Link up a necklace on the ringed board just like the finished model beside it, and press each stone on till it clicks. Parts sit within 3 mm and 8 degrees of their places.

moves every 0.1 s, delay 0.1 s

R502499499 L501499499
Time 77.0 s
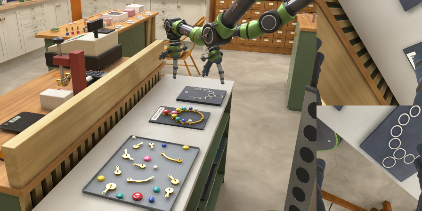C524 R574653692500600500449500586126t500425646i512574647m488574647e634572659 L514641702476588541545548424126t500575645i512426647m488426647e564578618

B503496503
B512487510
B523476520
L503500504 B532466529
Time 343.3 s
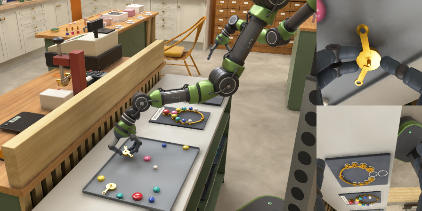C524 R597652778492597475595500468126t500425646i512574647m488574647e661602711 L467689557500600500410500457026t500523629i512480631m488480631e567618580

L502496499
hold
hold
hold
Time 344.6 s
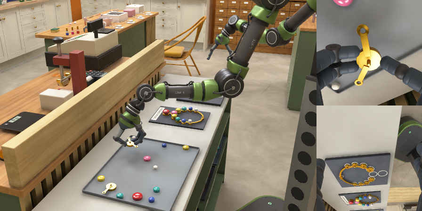C524 R597652778492597475595500468126t500425646i512574647m488574647e661602711 L473682569498600500416498446026t500523629i512480631m488480631e575621584

L521494543501486503500
L521496544501486503500
L521496544502486503500
L521496545502486504500
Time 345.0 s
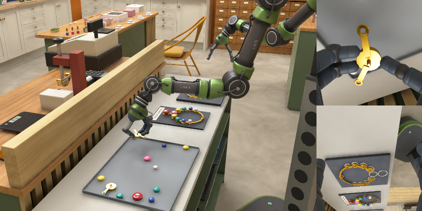C524 R597652778492597475595500468126t500425646i512574647m488574647e661602711 L479680582494600500425496434026t500523629i512480631m488480631e582624588

L521496545502485504500
L521496545503485504500
L521496544504485504500
L521497543504486504500
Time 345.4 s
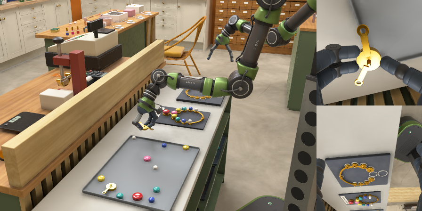C524 R597652778492597475595500468126t500425646i512574647m488574647e661602711 L486679598489599501438494422026t500523629i512480631m488480631e588625591

L521498543505486504500
L521497543505486504500
L521497544506486504500
L522497544507486504500
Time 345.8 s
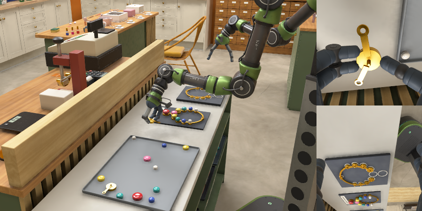C524 R597652778492597475595500468126t500425646i512574647m488574647e661602711 L493678613483598504453495412025t500523629i512480631m488480631e591625593

L522497544508486504500
L522497543508486504500
L521497543509486504500
L521497544510487503500
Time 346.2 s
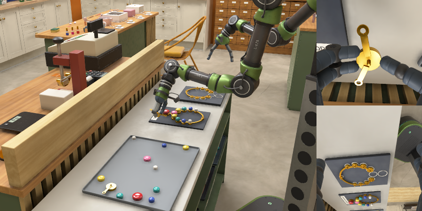C524 R597652778492597475595500468126t500425646i512574647m488574647e661602711 L501677631475596511470503405025t500523629i512480631m488480631e593625595

L521497544511487502500
L523498543511486501500
L525499541512485500500
L528499539512484499500
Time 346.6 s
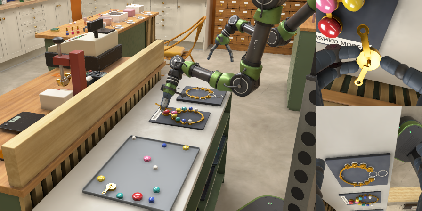C524 R597652779492597475595500468126t500425646i512574647m488574647e661602711 L508677645471594517485513402025t500523629i512480631m488480631e594625597

L530499537513484498500
L532499535514483497500
L533501533514483496500
L533501533514484495500
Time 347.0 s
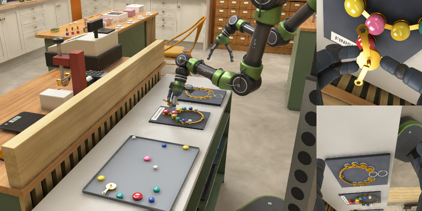C524 R597652779492597475595500468126t500425646i512574647m488574647e661602711 L518677658469591526505529404025t500523629i512480631m488480631e595625598

L533501534514484494500
L533500535513484493500
L534500535513484491500
L534500535512484490500
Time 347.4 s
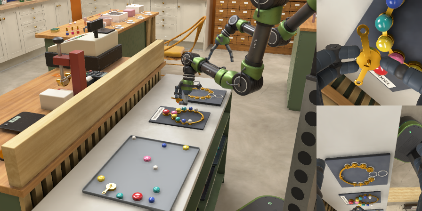C524 R597652779492597475595500468126t500425646i512574647m488574647e661602711 L530677670469589534526542413025t500523629i512480631m488480631e596625599

L535500535511485489500
L534499535509485488500
L533499536508484487500
L532500536506484486500
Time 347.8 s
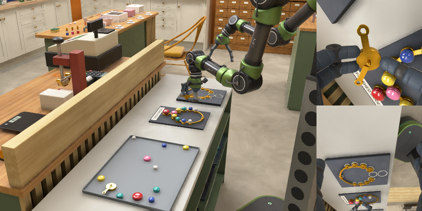C524 R597652779492597475595500468126t500425646i512574647m488574647e661602711 L542677683474589538547546425025t500522629i512480631m488480631e596625602

L532501535505484485500
L533501536502484485500
L533500536500484485500
L533501537497483485500
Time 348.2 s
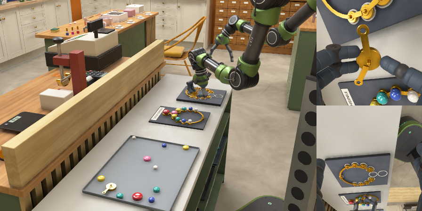C524 R597652779492597475595500468126t500425646i512574647m488574647e661602711 L553678696482591537568538438025t500522629i512480631m488480631e593623610

L532502536495483485500
L533504536493483486500t500498499i500502499m500502499
L534504535492483487500t500498499i500502499m500502499
L493498491502503503500t500497502i500504501m500504501
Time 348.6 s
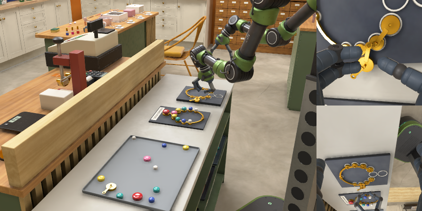C524 R597652779492597475595500468126t500425646i512574647m488574647e661602711 L565680708491596526585521452018t500519628i512483630m488483630e590618623

Li500504501m500504501
L480497474505510507500t500497502i500504501m500504501
Lt500496500i500505500m500505500
Lt500495500i500505500m500505500
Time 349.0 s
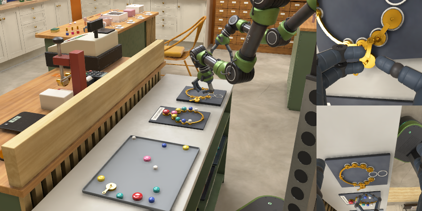C524 R597652778492597475595500468126t500425646i512574647m488574647e661602711 L560679703488594531580528447010t500515630i512488631m488488631e591620617

Lt500495500i500505500m500505500
Lt500495500i500505500m500505500
L500499499t500504500i500494500m500494500
L500498498500501500500t500506500i500492500m500492500
